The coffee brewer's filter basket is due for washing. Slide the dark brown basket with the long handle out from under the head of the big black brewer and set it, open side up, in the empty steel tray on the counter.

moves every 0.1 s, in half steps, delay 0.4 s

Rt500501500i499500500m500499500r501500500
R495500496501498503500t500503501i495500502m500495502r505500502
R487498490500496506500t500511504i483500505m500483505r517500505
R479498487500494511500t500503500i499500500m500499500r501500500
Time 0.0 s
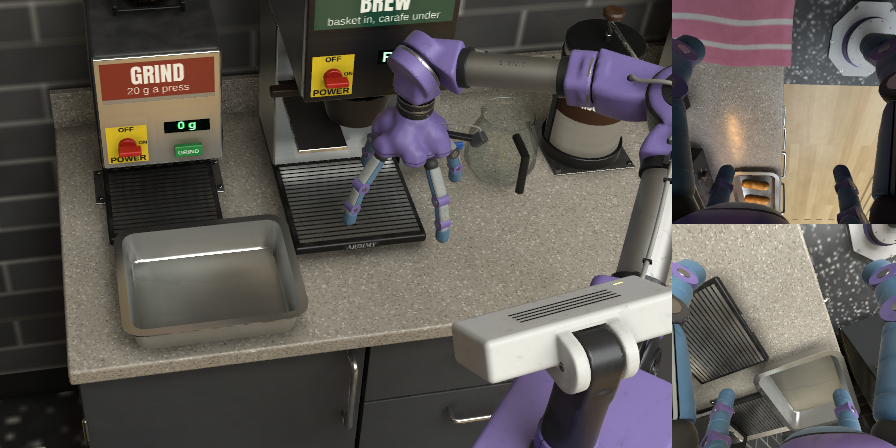C543 R548811607500600500417500445196t500390679i609500679m500609679r391500679 L435811395500600500551500586195t500610679i610500679m500390679r390500679

R476498484502494512500t500508502i487500503m500487503r513500503
R473498481501492513500t500498498i504500497m500504497r496500497
R471496480500492515500t500500498
R470496479500492517500t500500498i504500497m500504497r496500497
R467496480501490518500t500504499i500500498m500500498r500500498
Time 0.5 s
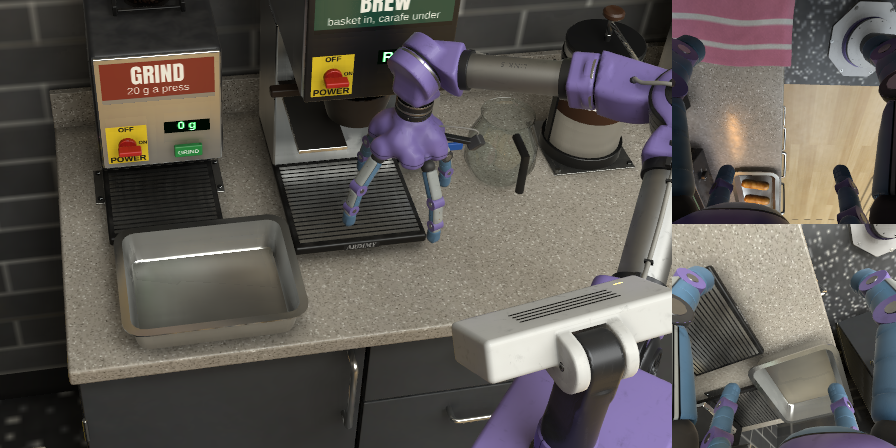C543 R545811605495600500419496442184t500397681i601500682m500601682r399500682 L435811395500600500551500586195t500610679i610500679m500390679r390500679

R466498478501490518500t500506500i498500499m500498499r503500499
R465496475501490520500t500505500i496500500m500496500r504500500
R464496472501490520500i496500500m500496500r504500500
R461494473503488520500t500503500i495500500m500495500r505500500
R459496473503488520500t500504500i496500500m500496500
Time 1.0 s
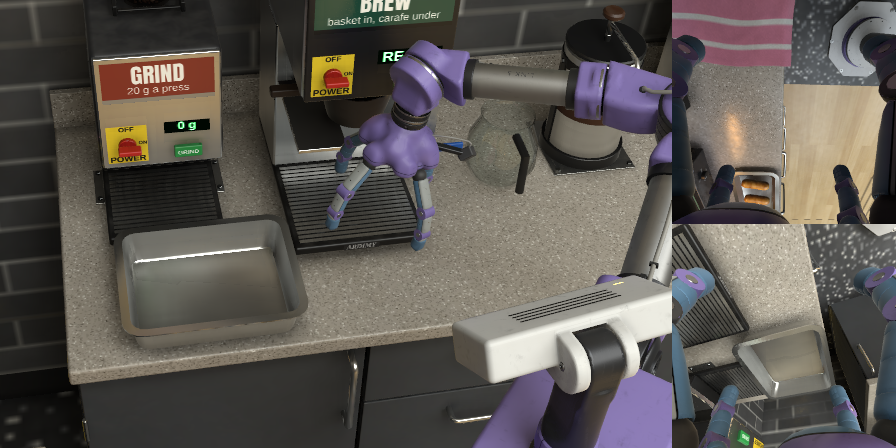C543 R538810600483598501424487436182t500399679i601500679m500601679r399500679 L435811395500600500551500586195t500610679i610500679m500390679r390500679

R459496475500488522500t500503500i495500500m500495500r504500500
R459496473500488522500t500507500i496500500m500496500r505500500
R459494473502488522500t500495500i494500500m500494500r506500500
R459496473502488522500
R459498475500490522500i494500500m500494500r505500500
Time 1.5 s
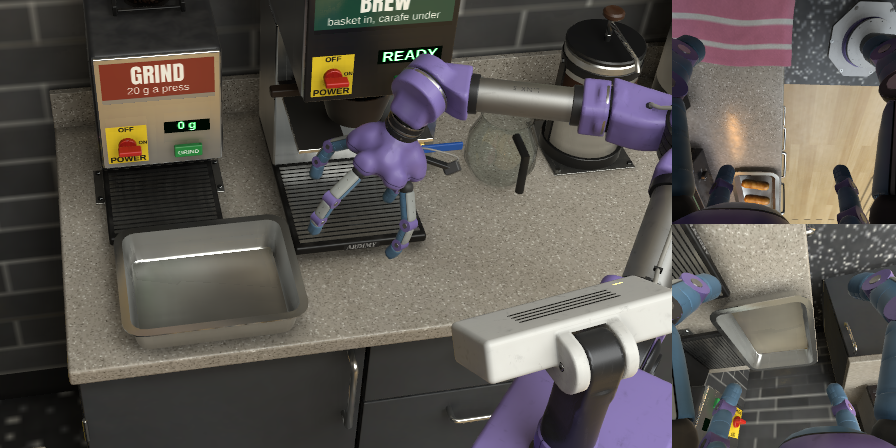C543 R526808592464593499435475428168t500407679i594500679m500594679r406500679 L435811395500600500551500586195t500610679i610500679m500390679r390500679

R459498475501490520500r505500500
R460496475501488520500i494500500m500494500r505500500
R462496476501488520500i495500500m500495500r505500500
R461498478501490520500i495500500m500495500r505500500
R463498479501492518500i495500500m500495500r505500500
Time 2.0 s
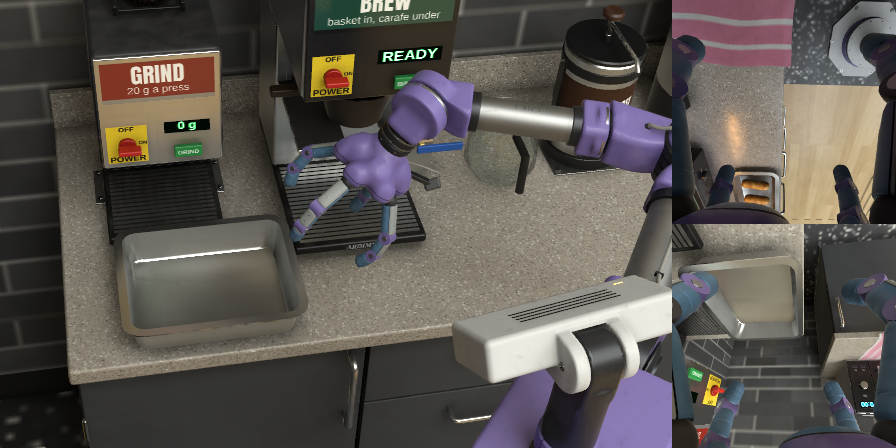C543 R515807585448585496449465422165t500403679i587500679m500587679r413500679 L435811395500600500551500586195t500610679i610500679m500390679r390500679

R465498479501492518500i495500500m500495500r505500500
R469498481500492515500i495500500m500495500r505500500
R472498484500492515500i495500500m500495500r505500500
R474498485501492513500i495500500m500495500r505500500
R477498487502494512500i495500500m500495500r505500500
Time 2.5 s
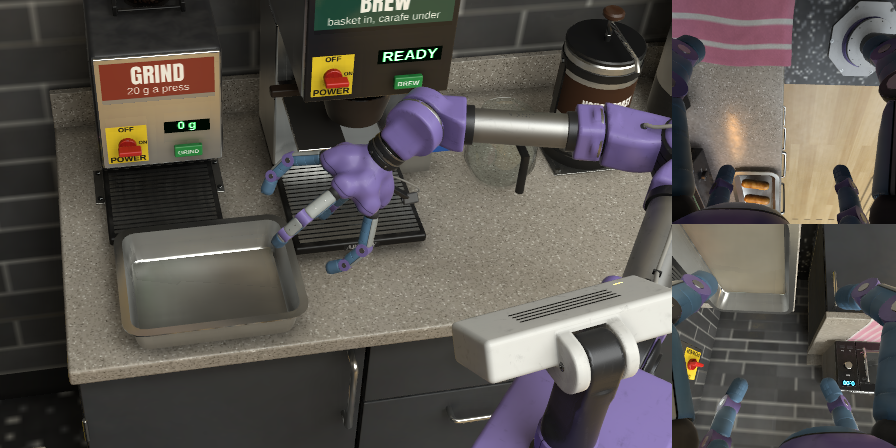C543 R505806579435576492463459417158t500403679i580500679m500580679r420500679 L435811395500600500551500586195t500610679i610500679m500390679r390500679

R484500491501496507500i495500500m500495500r505500500
Rt500516500i493500500m500493500r507500500
Rt500527500i479500498m500479498r521500498
R500498500499500502500t500520499i499500500m500499500r501500500
Rt500514499
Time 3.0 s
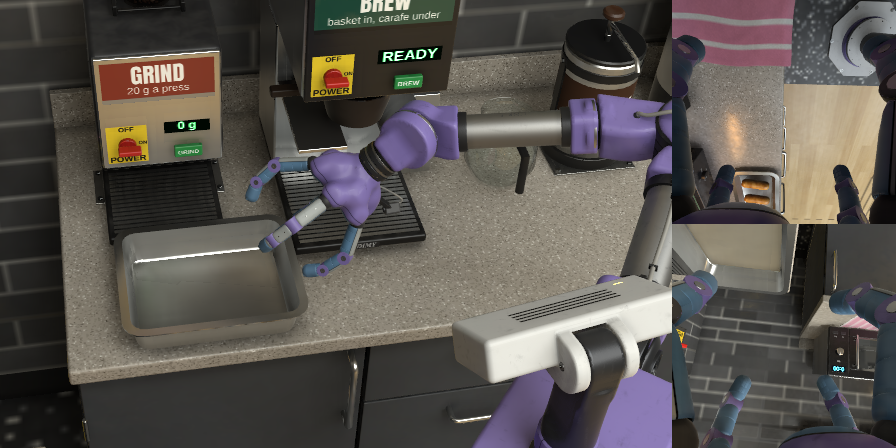C543 R498805574428568488473456414151t500402679i573500679m500573679r427500679 L435811395500600500551500586195t500610679i610500679m500390679r390500679

R500500500t500507500i498500500m500498500r502500500
Rt500504500i505500500m500505500r495500500
R500502500498500499500
R501502498
R502504494496500498500
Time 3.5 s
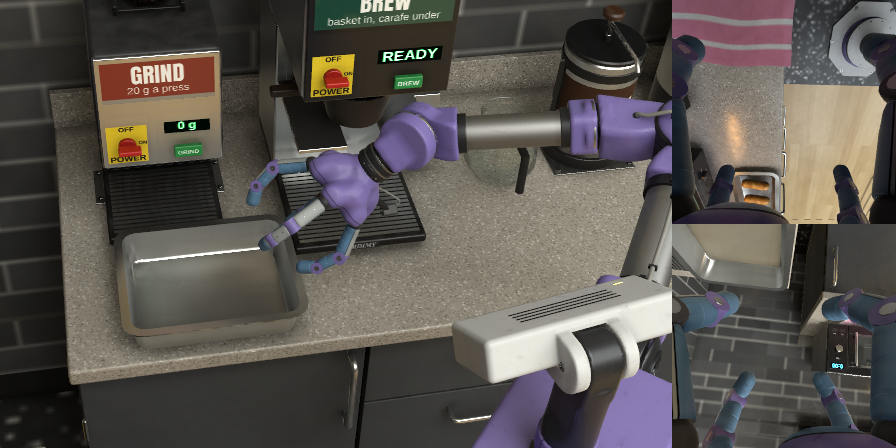C543 R498805574427567487474455414120t500428679i567500679m500567679r433500679 L435811395500600500551500586195t500610679i610500679m500390679r390500679

R504506491494500498500
R505508489491500496500
R506510485489500495500
R507510483488498493500
R508510480485498494500
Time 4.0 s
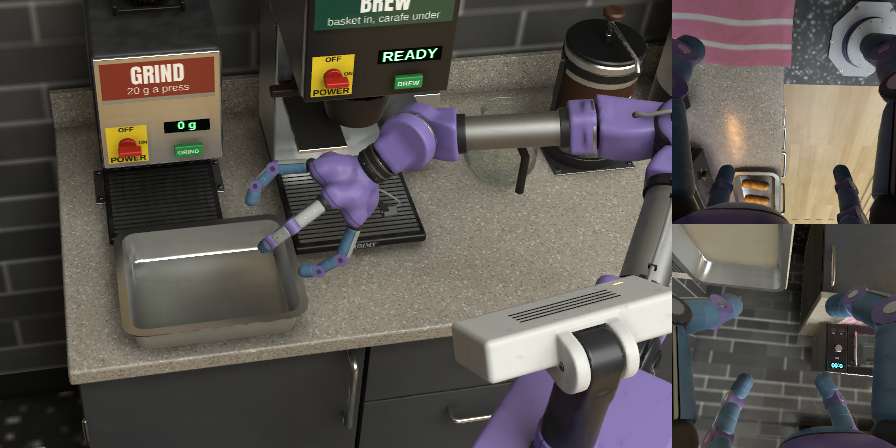C543 R498806573427567486474454415120t500431679i569500679m500569679r431500679 L435811395500600500551500586195t500610679i610500679m500390679r390500679

R509510478483500493500
R511512474481500492500
R512512470480498492500
R512510466478498491500
R514508465475498492500
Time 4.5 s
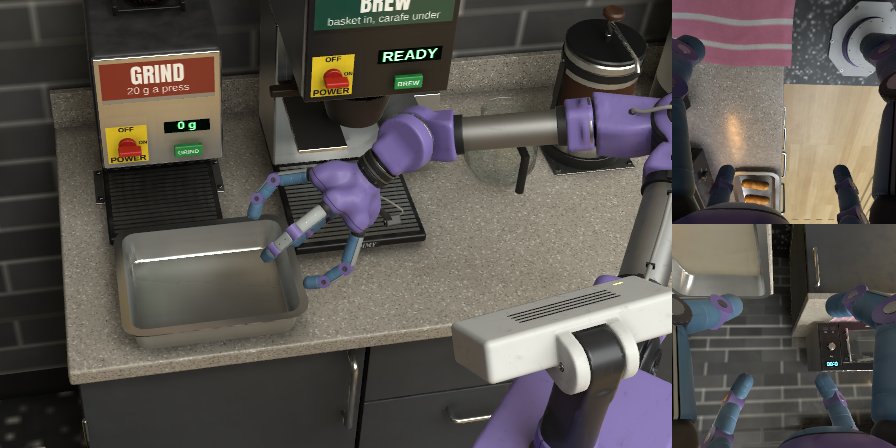C543 R500808569431568478472446421120t500431679i569500679m500570679r431500679 L434811395500600500551500586195t500610679i610500679m500390679r390500679

R513506462473498491500
R512502460471498492500
R513498458469496492500
R514494456466496493500
R512490455466498493500
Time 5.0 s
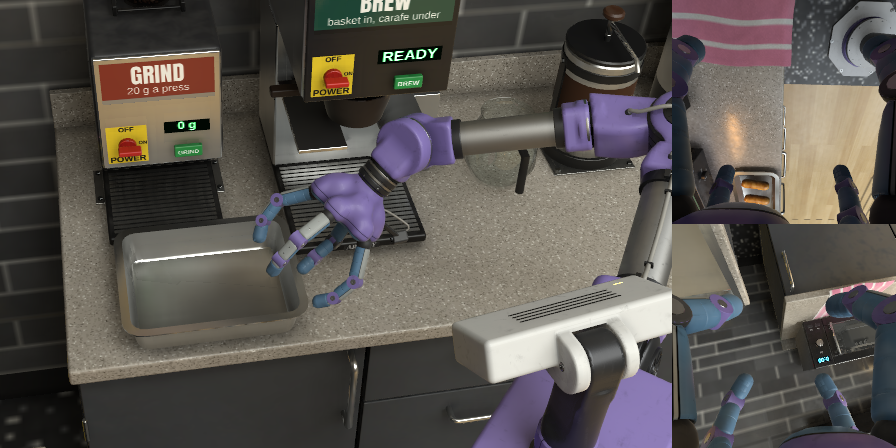C543 R503811560436567464468433433120t500431679i570500679m500570679r430500679 L435811395500600500551500586195t500610679i610500679m500390679r390500679

R510484454464498494500
R509478456461498495500
R506472459460498497500
R503466460458498498500
R501460466458500498500
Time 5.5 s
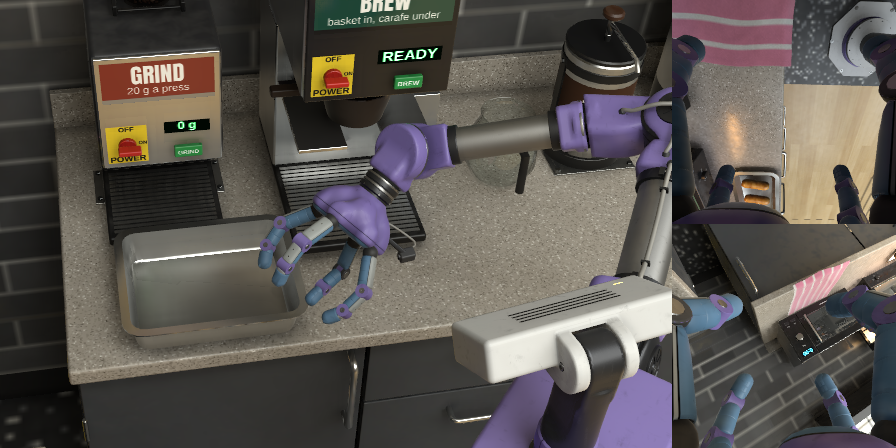C543 R506809547441558444464419454120t500431679i570500679m500570679r430500679 L435811395500600500551500586195t500610679i610500679m500390679r390500679

R499454471457502500500
R496450477454502503500
R493444484453502505500
R489440495453506505500
R487438506452508506500
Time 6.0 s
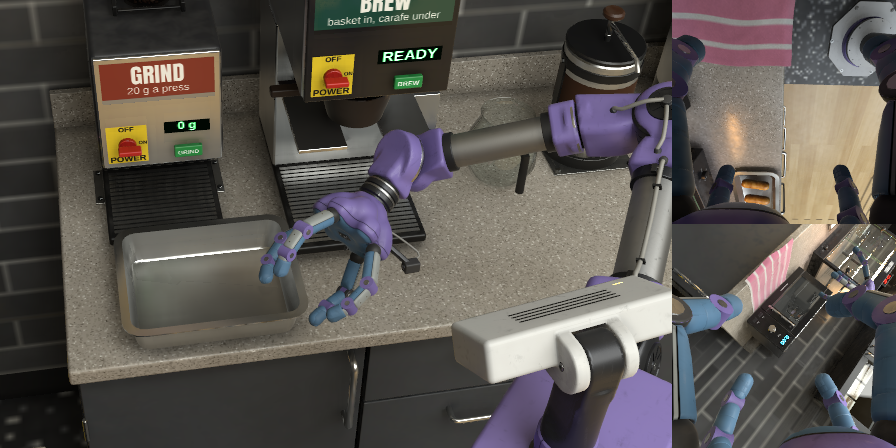C543 R507800537442536426461409486120t500430679i570500679m500570679r430500679 L434811395500600500551500586195t500610679i610500679m500390679r390500679

R485436516451510508500
R481436525451512508500
R481436536451514510500
R482440549452516513500
R479444556454520514500
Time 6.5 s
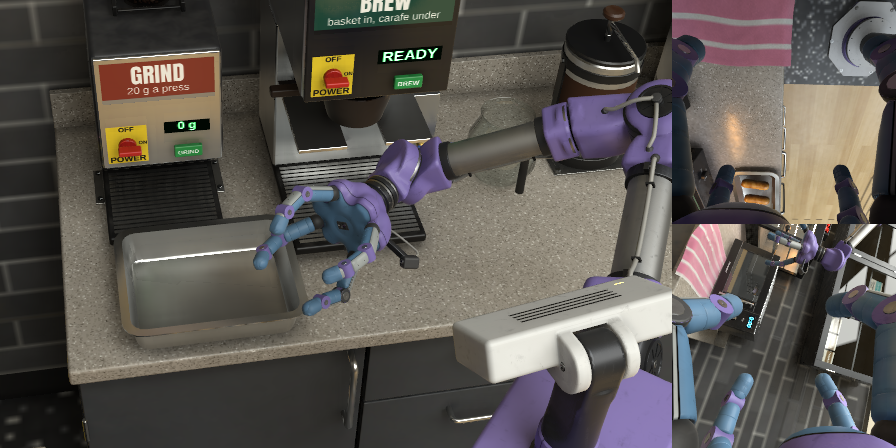C543 R504783535438500422465410527120t500430679i570500679m500570679r430500679 L435811395500600500551500586195t500610679i610500679m500390679r390500679

R480450561454522512500
R480456561457524511500
R477464556461524510500
R477474547465524507500
R474484537469524502500
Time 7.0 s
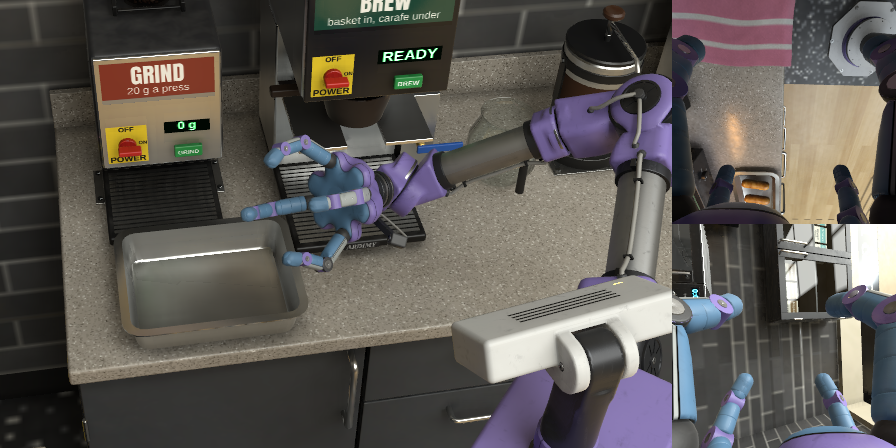C543 R498765547430463439480428566120t500430679i570500679m500570679r430500679 L435811395500600500551500586195t500610679i610500679m500390679r390500679

R472492532472526500500
R472498532477530499500
R474502533482532497500
R478508534484534496500
R481510537488534493500
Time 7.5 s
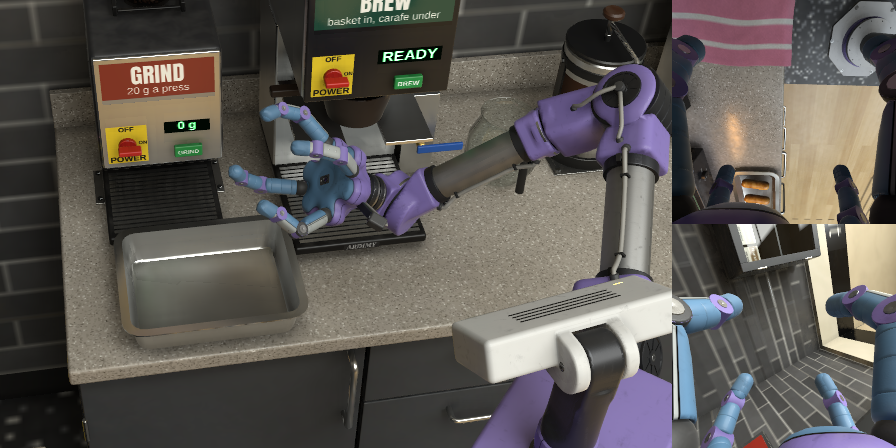C543 R492757561423444470500452588120t500430679i570500679m500570679r430500679 L435811395500600500551500586195t500610679i610500679m500390679r390500679

R482514538490536492500
R486516540491536490500
R491522539493536486500
R495528539493536484500
R498530536496536483500
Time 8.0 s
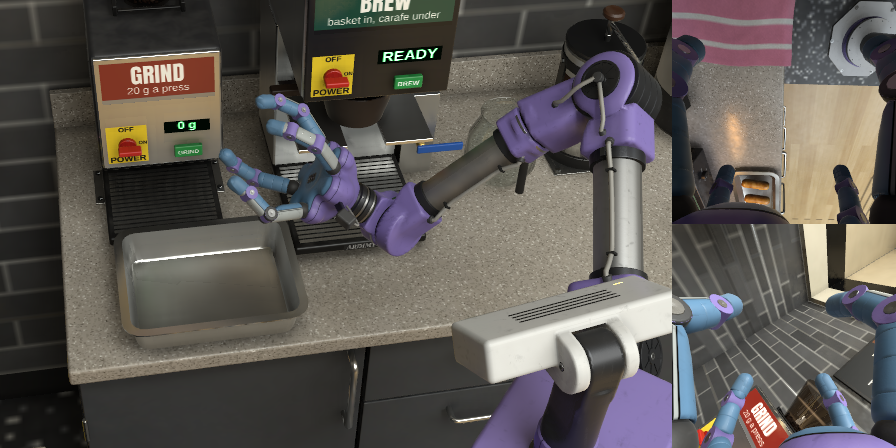C543 R486759572417445502525465590120t500430679i570500679m500570679r430500679 L435811395500600500551500586195t500610679i610500679m500390679r390500679

R502534533497534481500
R507536531497532481500
R511538531495532481500
R512538529496532479500
R514538523497530480500
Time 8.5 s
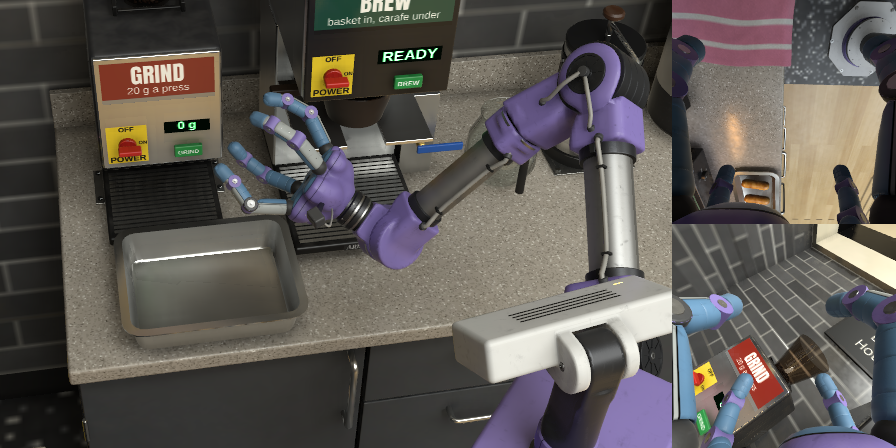C543 R484766583416456531549464580120t500430679i570500679m500570679r430500679 L435811395500600500551500586195t500610679i610500679m500390679r390500679

R519538523497528480500
R522538520498526478500
R523536518498524478500
R524534516497522480500
R524534514497522480500
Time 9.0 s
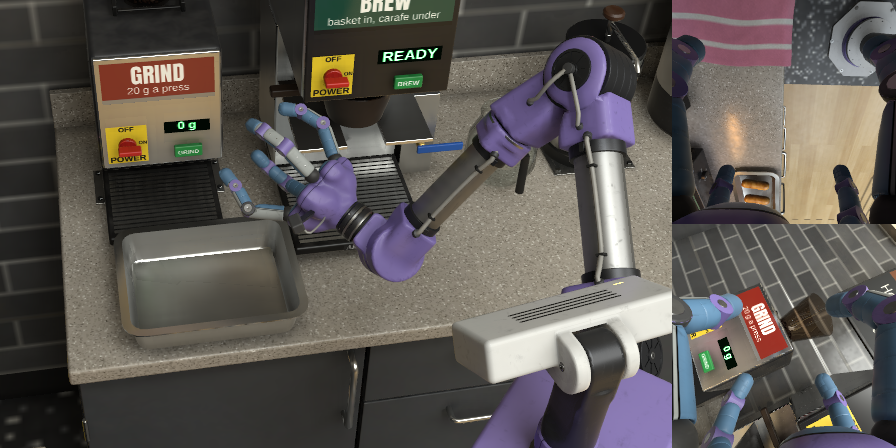C543 R488776592422471555562456565120t500430679i570500679m500570679r430500679 L435811395500600500551500586195t500610679i610500679m500390679r390500679

R526532511497522480500
R526530511497520480500
R527528509499518482500
R527526509498516484500
R524524505498514484500
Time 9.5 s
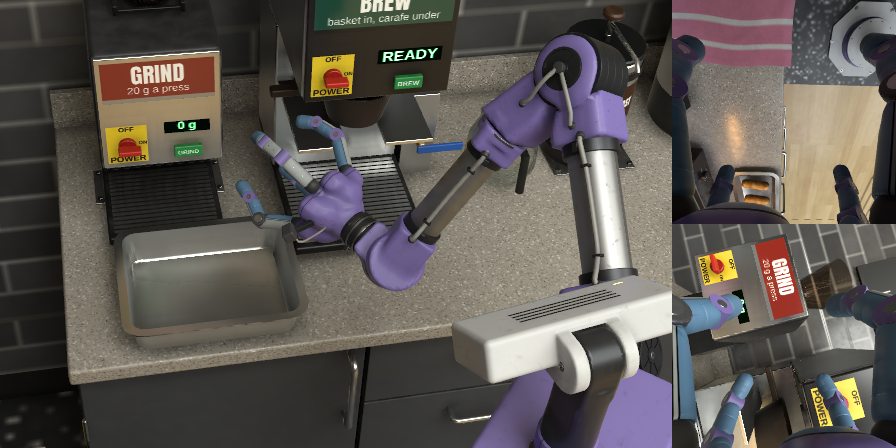C543 R494785596429485569565446554120t500430679i570500679m500570679r430500679 L435811395500600500551500586195t500610679i610500679m500390679r390500679

R522520505499512487500
R520518504498512488500
R518516503498510488500
R514512502500508489500
R514510502499506493500
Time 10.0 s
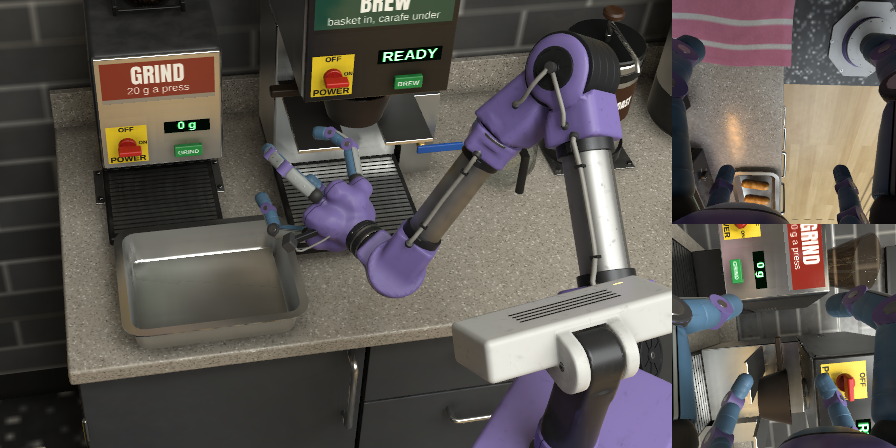C543 R501794599440497580562435544120t500430679i570500679m500570679r430500679 L435811395500600500551500586195t500610679i610500679m500390679r390500679

R510508502498506495500
R508504501500504496500
R504502502
hold
hold
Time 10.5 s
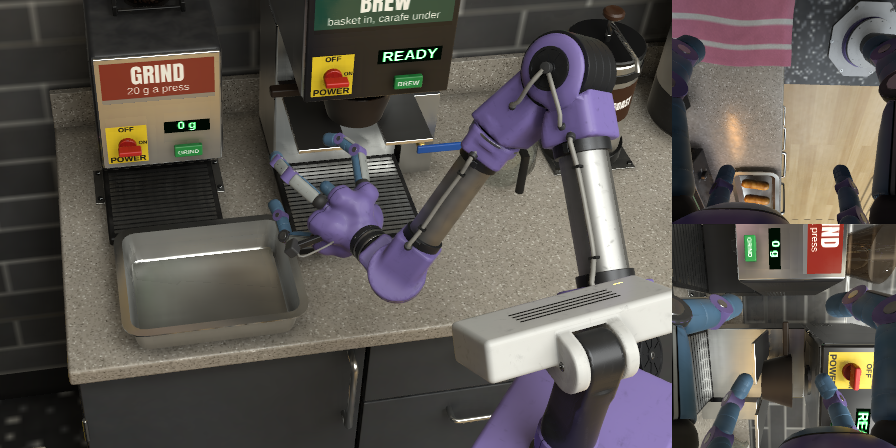C543 R506797600446503584559430540120t500430679i570500679m500570679r430500679 L435811395500600500551500586195t500610679i610500679m500390679r390500679

hold
hold
hold
R502500501
R503502503
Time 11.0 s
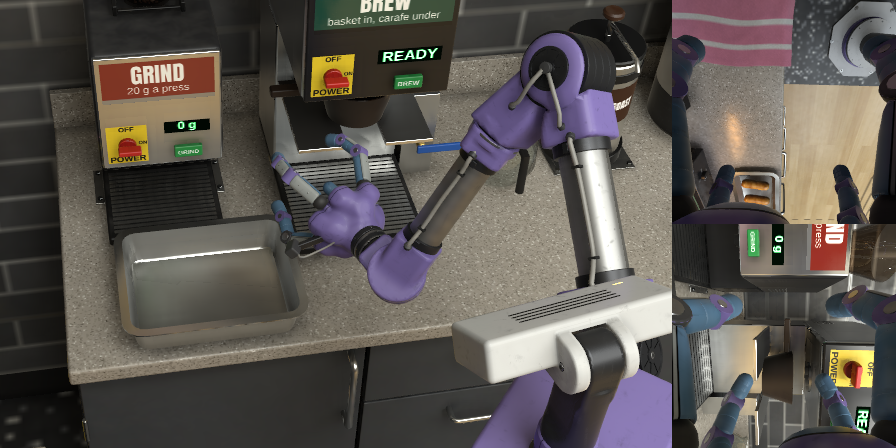C543 R507798600447503585559429539120t500430679i570500679m500570679r430500679 L435811395500600500551500586195t500610679i610500679m500390679r390500679

R504502506498500499500
R504502506
R504500506
R506502507499500497500
R505502509
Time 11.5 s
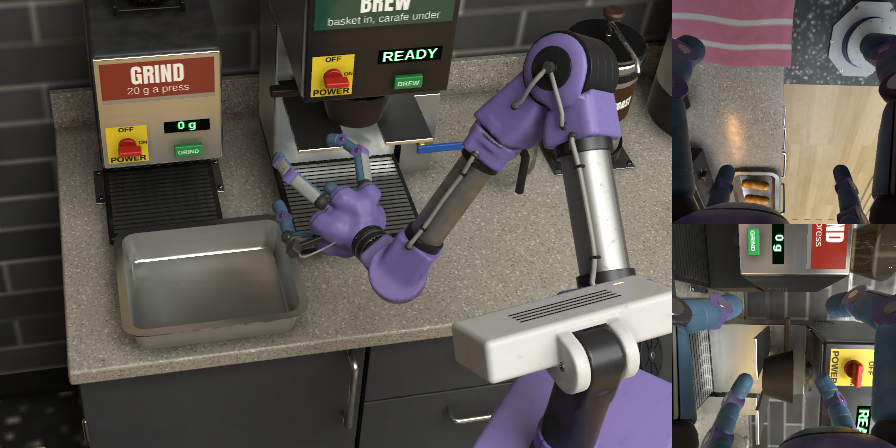C543 R507798601447504585559429540120t500430679i570500679m500570679r430500679 L435811395500600500551500586195t500610679i610500679m500390679r390500679

R507502509498500499500
R506502511498500499500
R508504512498500499500
R509504510
R509504510498498499500
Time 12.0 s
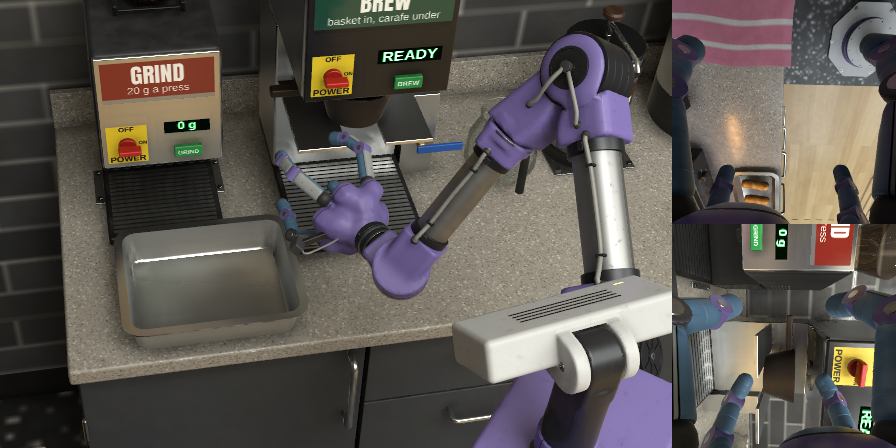C543 R508799602447505585558429540120t500430679i570500679m500570679r430500679 L435811395500600500551500586195t500610679i610500679m500390679r390500679

R507504509
R509504510498498499500
R507504509
R507506509498498499500
R507504509
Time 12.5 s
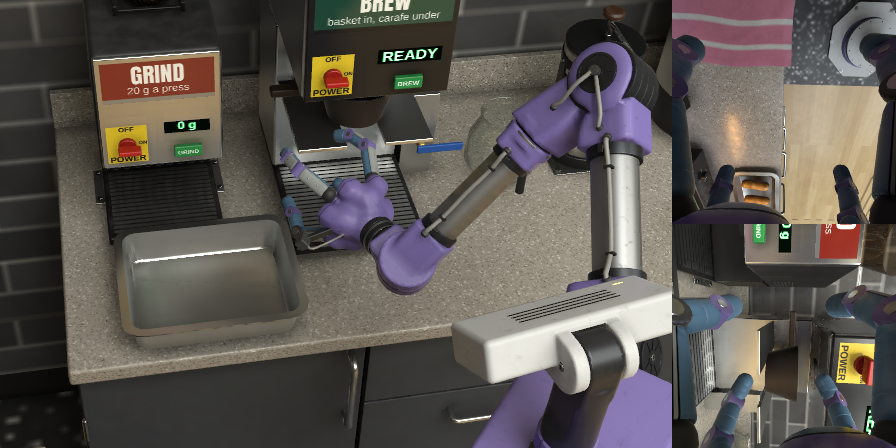C543 R511800605447507585557429542120t500430679i570500679m500570679r430500679 L435811395500600500551500586195t500610679i610500679m500390679r390500679

R508504507500498500500
R506506507500498500500
R504506506499496502500
R504504506
R505504504501498503500
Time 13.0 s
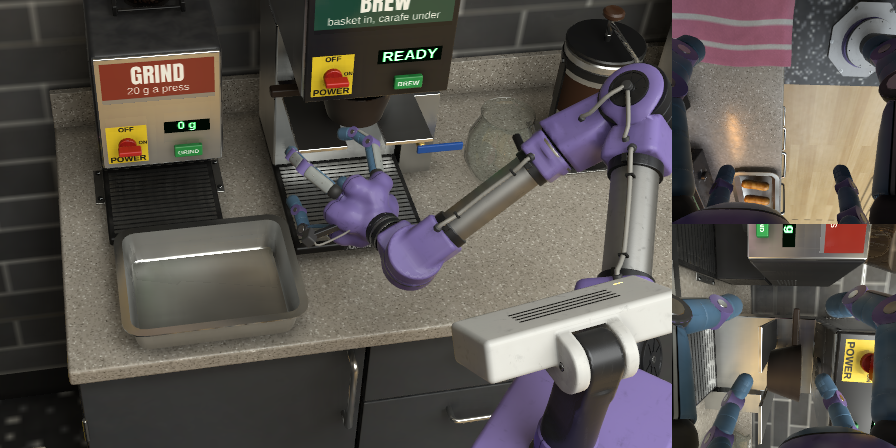C543 R513801608446509584556429543120t500430679i570500679m500570679r430500679 L435811395500600500551500586195t500610679i610500679m500390679r390500679

R501504503502496501500
R502506501502496501500
hold
R500504500504498502500
R498504499504498502500
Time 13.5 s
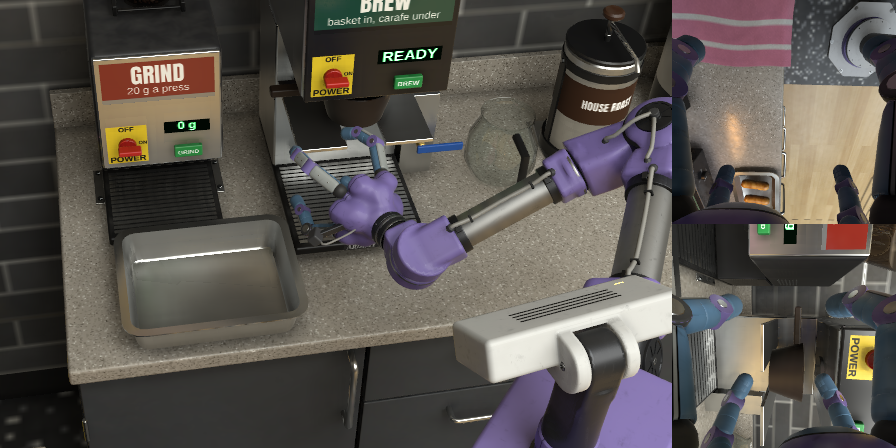C543 R514802609444508583556429544120t500430679i570500679m500570679r430500679 L434811395500600500551500586195t500610679i610500679m500390679r390500679

R502504501503498503500
hold
R496502498501498503500
R499502497502498501500
R499502497504498502500
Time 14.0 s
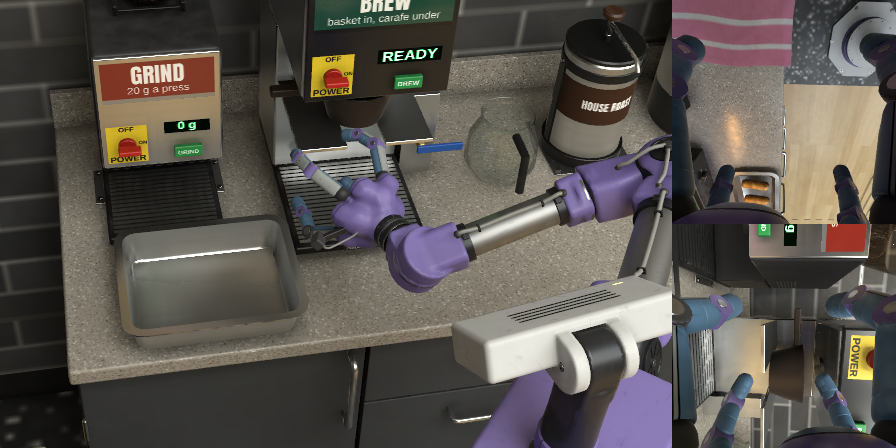C543 R514803609443506582556429544120t500430679i570500679m500570679r430500679 L435811395500600500551500586195t500610679i610500679m500390679r390500679

R497500497
hold
R497500497502500501500
hold
R497500497504500502500
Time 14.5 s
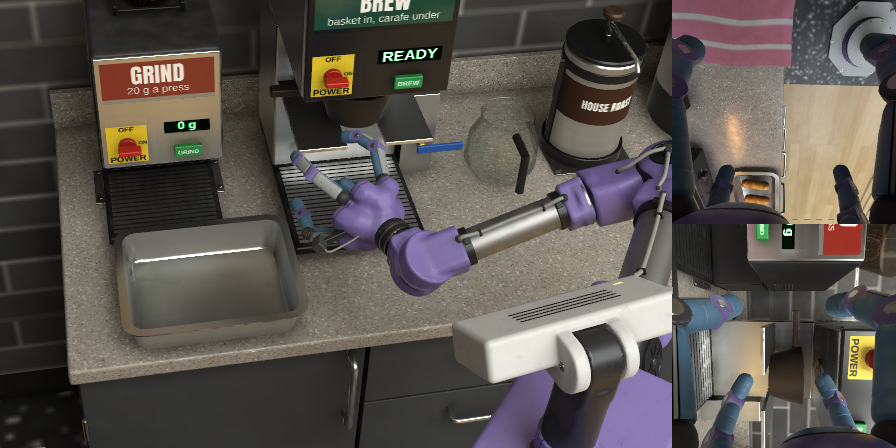C543 R514803609442504581556429543120t500430679i570500679m500570679r430500679 L435811395500600500551500586195t500610679i610500679m500390679r390500679

R498500499
hold
hold
R501500498
R499500497502500501500
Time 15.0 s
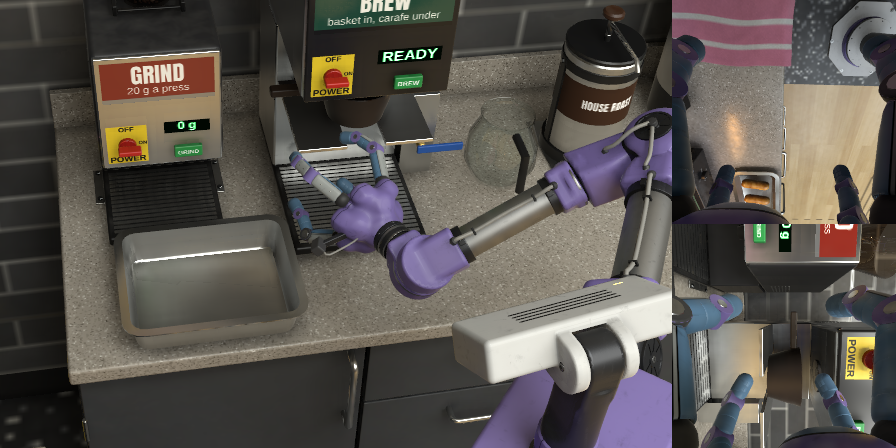C543 R513803608441501581557429542120t500430679i570500679m500570679r430500679 L435811395500600500551500586195t500610679i610500679m500390679r390500679

hold
hold
R502500501t500501500i499500500m500499500r501500500
R504500506t500503500i496500500m500496500r504500500
R508500512t500508499i488500499m500488499r512500499
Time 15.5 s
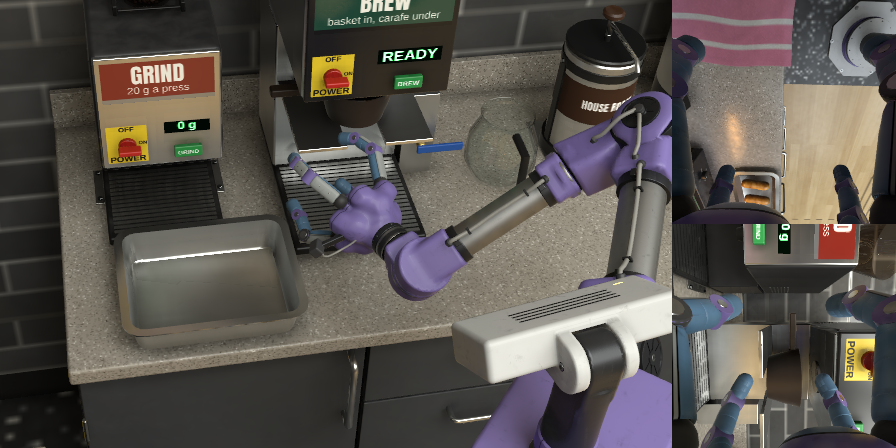C543 R513803608441500581557429541120t500430679i570500679m500570679r430500679 L434811395500600500551500586195t500610679i610500679m500390679r390500679

R509500515t500504500i494500500m500494500r506500500
R504500510499500502500t500513498i483500497m500483497r517500497
R504500506496502505500t500500501i502500501m500502501r498500501
R508502507494504509500t500499501i501500501m500501501r499500501
R510502506494504510500t500496501
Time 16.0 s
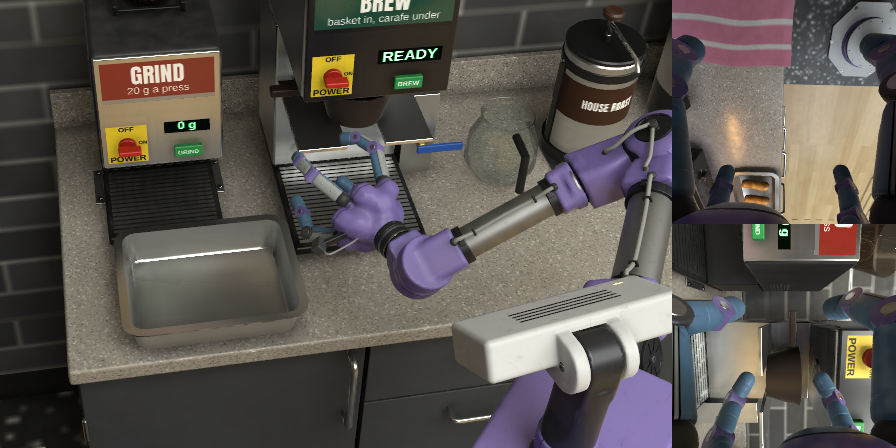C543 R514803609442500581557429541109t500435678i563500678m500563678r437500678 L435811395500600500551500586195t500610679i610500679m500390679r390500679

R509502506492504510500t500502500i500500501m500500501r500500501
R509502506492504510500i499500500m500499500r501500500
R509504506492504510500t500504500i497500500m500497500r503500500
R509504504492504510500t500506499i490500498m500490498r510500498
R507502503492504510500t500504500i496500500m500496500r504500500
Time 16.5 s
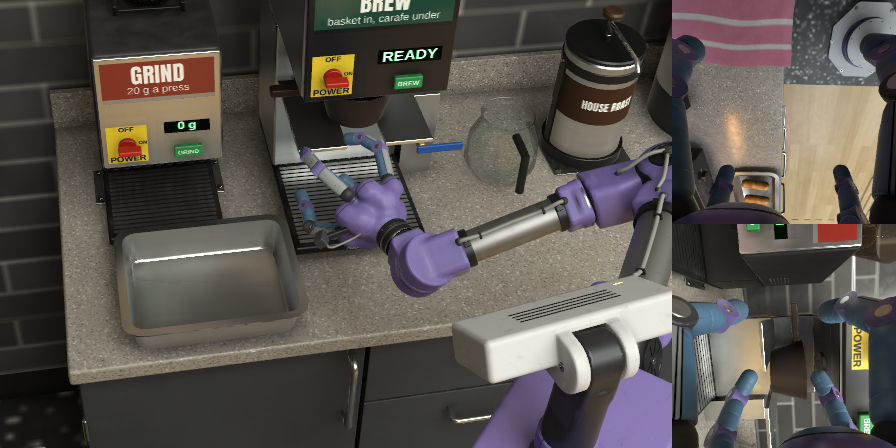C543 R516803611444500583562434542104t500438679i561500679m500561679r439500679 L435811395500600500551500586195t500610679i610500679m500390679r390500679

R504500502495504507500t500508499i489500498m500489498r511500498
R499500502t500502501i500500501m500500501r500500501
R497500503501504498500t500504500i492500499m500492499r507500499
R494500504t500499501i501500501m500501501r499500501
R492500503502506501500t500503499i495500499m500496499r504500499
